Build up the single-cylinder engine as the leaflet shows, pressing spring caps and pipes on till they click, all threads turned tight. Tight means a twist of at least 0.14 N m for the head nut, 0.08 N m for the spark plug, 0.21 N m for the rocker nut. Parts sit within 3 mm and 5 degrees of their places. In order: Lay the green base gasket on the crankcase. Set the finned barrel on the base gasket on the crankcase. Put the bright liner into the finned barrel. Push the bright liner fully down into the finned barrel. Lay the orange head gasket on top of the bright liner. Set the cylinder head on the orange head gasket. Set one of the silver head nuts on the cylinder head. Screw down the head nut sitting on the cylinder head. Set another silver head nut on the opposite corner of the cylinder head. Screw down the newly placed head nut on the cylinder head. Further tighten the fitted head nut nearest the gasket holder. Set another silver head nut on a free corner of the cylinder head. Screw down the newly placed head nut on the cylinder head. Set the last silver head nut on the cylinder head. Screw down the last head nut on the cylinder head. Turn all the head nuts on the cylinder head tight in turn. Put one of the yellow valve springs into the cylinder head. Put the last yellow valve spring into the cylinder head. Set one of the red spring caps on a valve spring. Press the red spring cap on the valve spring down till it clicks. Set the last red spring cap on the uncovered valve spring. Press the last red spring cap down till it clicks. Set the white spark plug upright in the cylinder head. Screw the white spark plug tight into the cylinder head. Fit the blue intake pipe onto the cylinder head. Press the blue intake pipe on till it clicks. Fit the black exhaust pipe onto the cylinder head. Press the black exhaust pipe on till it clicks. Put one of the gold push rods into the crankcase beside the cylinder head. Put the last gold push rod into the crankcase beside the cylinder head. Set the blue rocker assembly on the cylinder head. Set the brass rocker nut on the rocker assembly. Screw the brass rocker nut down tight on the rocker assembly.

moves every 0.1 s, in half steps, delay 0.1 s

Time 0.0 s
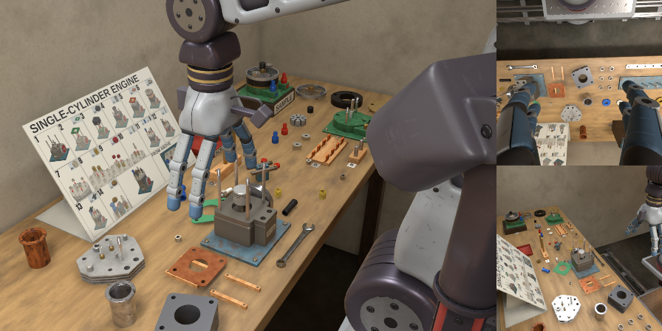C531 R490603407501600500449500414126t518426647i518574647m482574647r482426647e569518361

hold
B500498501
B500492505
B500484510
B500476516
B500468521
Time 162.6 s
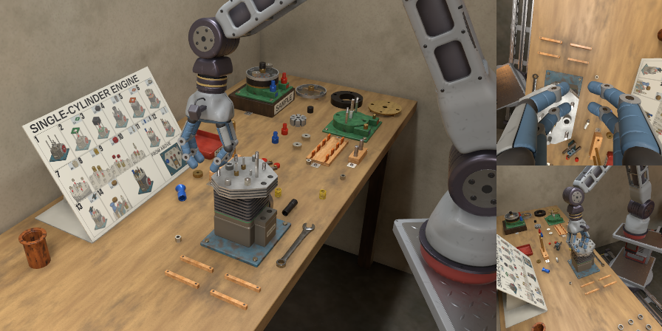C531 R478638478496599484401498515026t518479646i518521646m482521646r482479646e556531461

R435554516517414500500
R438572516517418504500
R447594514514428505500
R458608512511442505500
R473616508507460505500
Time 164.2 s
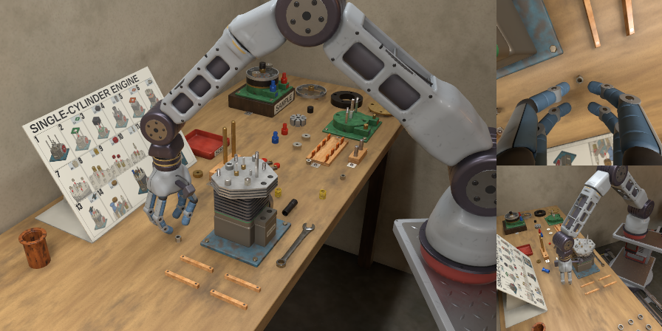C531 R459682484501600500425500434026t518479646i518521646m482521646r482479646e526557465

R498536499
R500522500
hold
hold
hold
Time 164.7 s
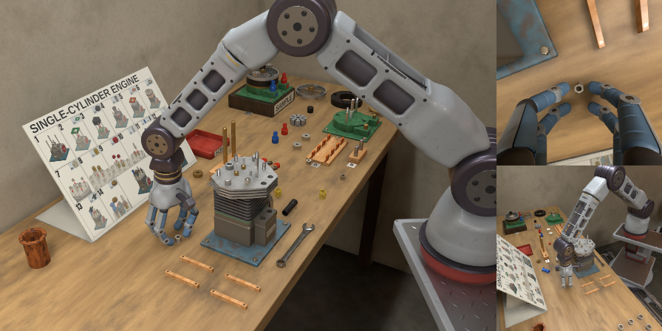C531 R459689483501600499425500434026t518479646i518521646m482521646r482479646e524560466

Rt500503500i500497500m500497500r500503500
Rt500505500i500495500m500496500r500504500
Rm500496500r500504500
Rt500505500i500495500m500496500r500504500
Rt500505500i500495500m500496500r500504500
Rm500496500r500504500
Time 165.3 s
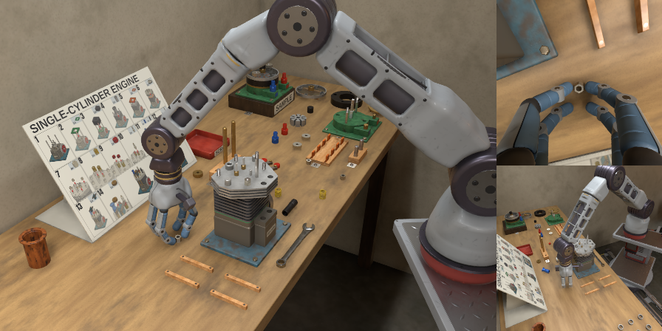C531 R459689483501600499425500434013t518485646i518515647m482516646r482484646e524560466

Rt500501500i500499500m500499500r500501500
Rt500515493i500478489m500478490r500522490
Rt500528483i500461474m500462475r500538475
Rt500531481i500458470m500461472r500540472
Rt500528484i500462475m500470480r500530480
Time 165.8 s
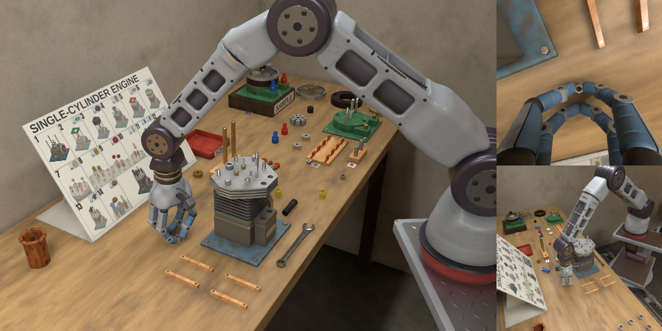C531 R459689483501600499425500434006t518489645i518511645m482505642r482495642e524560466

Rt500525485i500463477m500473482r500527482
Rt500524487i500465479m500474484r500526484
Rt500523488i500466480m500475485r500525485
Rm500476486r500524486
R500488500t500522488i500468481m500477486r500523486
R500468500t500521489i500469483m500478487r500522487
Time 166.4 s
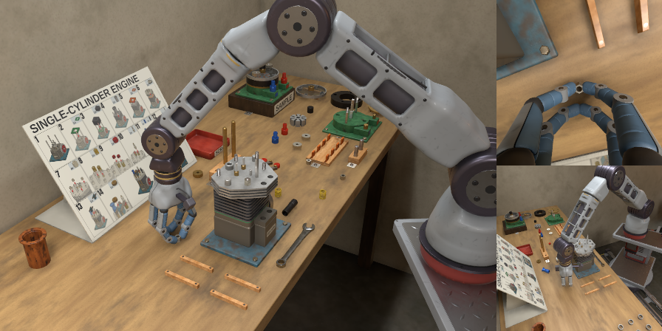C531 R459688483501600499425500434006t518489645i518512645m482505642r482495643e525560466

R502434501t500520490i500471484m500480488r500520488
R502398501500498500500t500519490i500472485m500481489r500519489
R514376507500490500500t500518491i500473486m500481490r500518490
R535376517500478500500m500482490
R557386530500464500500
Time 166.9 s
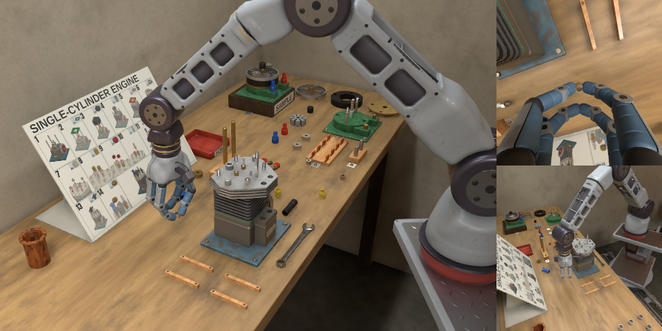C531 R461666484500600500428500431007t518489645i518512646m482505643r482495643e537546464

R574396537500452500500
R585404542501444498500t500517492i500474487m500483491r500517491
R591410544501440498500
R585424542501442498500
R574442537501450498500t500517492i500475488m500484492r500516492
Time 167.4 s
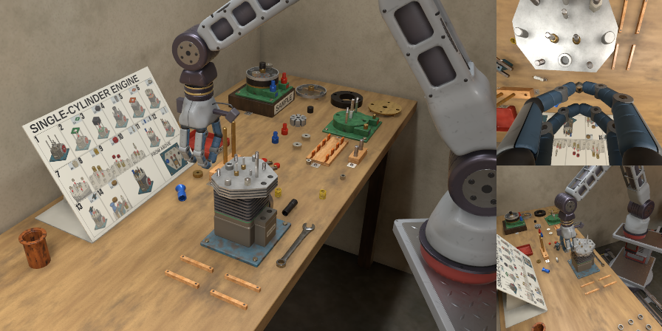C531 R482640494500600500466500406007t518489646i518512646m482505643r482495643e560529464

R552472526501464498500t500516492i500477488m500485492r500515492
R529506515501480498500t500515493i500478489m500486493r500514493
R511524505i500479490m500487494r500513494
Rt500514494r500512494
R500504500i500480491m500488494
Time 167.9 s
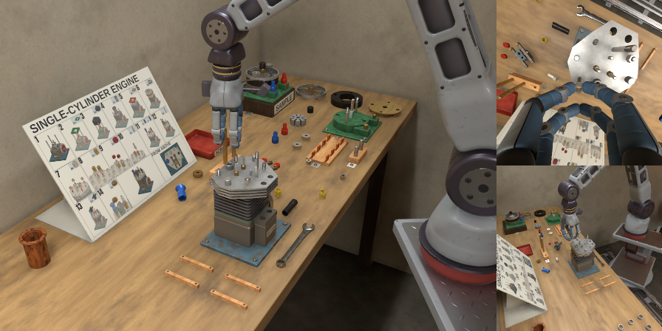C531 R492637499501600501488501401007t518488646i518512646m482506643r482495643e565527464

Rr500511494
Rt500513494i500482492m500490495r500510495
Rt500512495i500483493m500491496r500509496
Rt500511495i500484493m500492496r500508496
Rt500510496i500485494m500493497r500507497
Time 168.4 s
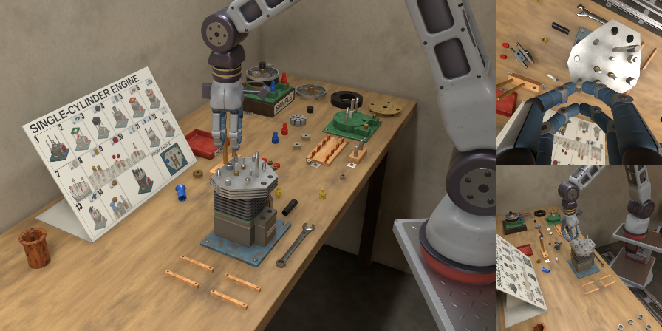C531 R491637499501600501488501401008t518488646i518512646m482506643r482494643e565527464

Ri500486494m500494497r500506497
R500508500t500509496
R500522500i500487495m500495498r500505498
R500528500i500488495
R498522499
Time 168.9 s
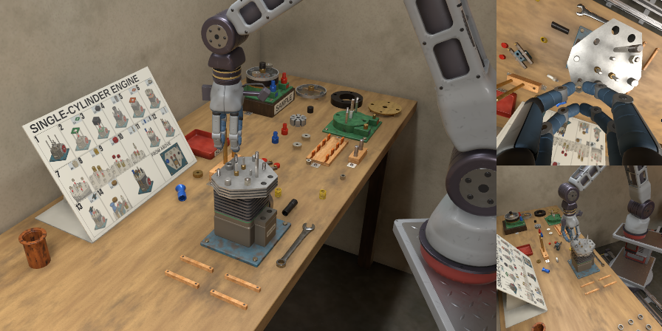C531 R491641499501600501488501401008t518488646i518512646m482506644r482494644e563528465

R500518500t500508497m500495498r500505498
R500522500
R500518500
R501510498i500489495m500496498r500504498
Rt500507497i500490496m500497499r500503499
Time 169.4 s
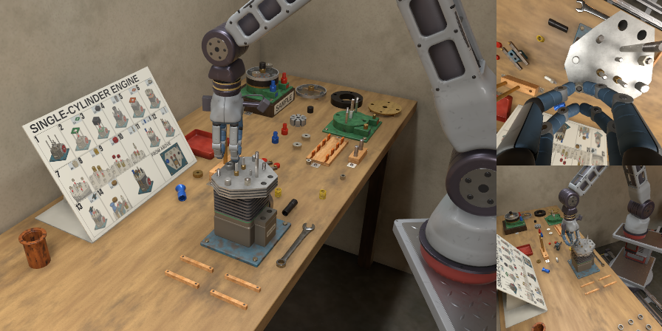C531 R491645499501600501488501401008t518488646i518512646m482506644r482494644e562529465

hold
hold
R500502500497504501500t500508497i500489496m500495498r500505498
R501502503497514501500t500509496i500488495r500505497
R503502507497542501500i500487495m500494497r500506497
R505502511497572501500
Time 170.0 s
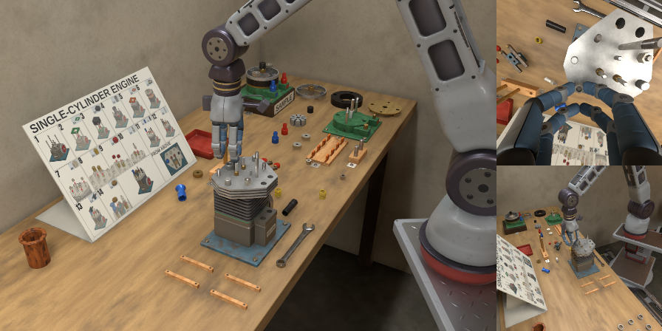C531 R492645500500600499469499405008t518488646i518512646m482506644r482494644e562529466

R508502513500600500500t500510496i500486495m500493497r500507497
R511502515501616498500t500511495i500484494m500492496r500508496
R515502513501624498500t500512495i500483493m500491496r500509496
R518502510500626500500t500511495
R518502505500626500500
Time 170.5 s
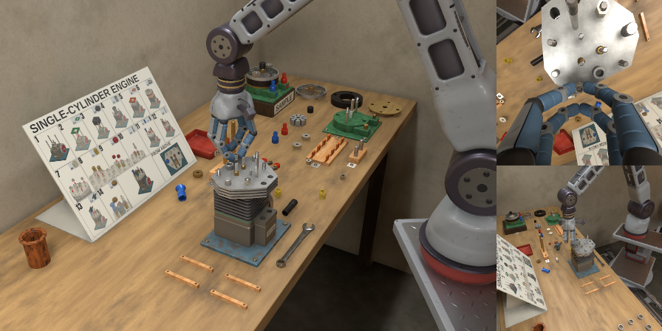C531 R495645503500600499402500479008t518489646i518512646m482506643r482494643e563529467

R519502501500626500500
R519502496500626500500
R518502495500618500500
R512502496500576500500
R506502499501530498500
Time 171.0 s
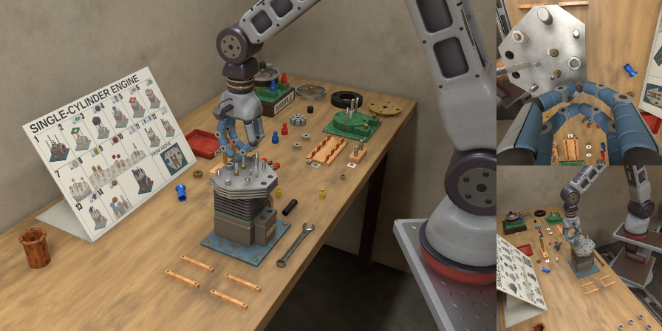C531 R498645502500600499421500561007t518489646i518512646m482506643r482494643e566527466

hold
Ri500484493m500492496r500508496
Rt500508497i500488495m500494497r500506497
R500502500500494500500t500503499i500496499m500498499r500502499
R499502502500482500500t500499500i500501500m500501500r500499500
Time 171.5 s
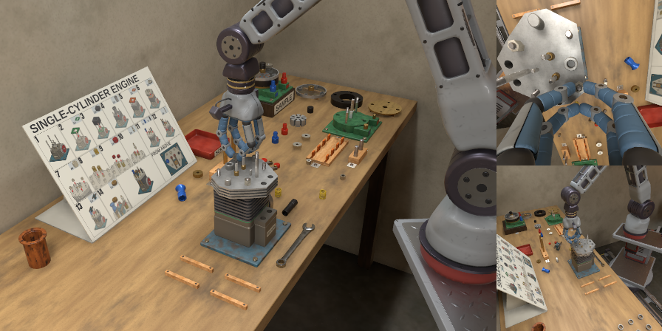C531 R498645502500600500421500561009t518488646i518513646m482506644r482494644e566527466

R495502504500450500500
R488502506500418500500t500499500m500501500r500499500
R485502504500394500500t500499500i500500499m500501500r500499500
R482500502500382500500t500497500i500502500m500503500r500497500
R481500496500378500500m500502500r500498500
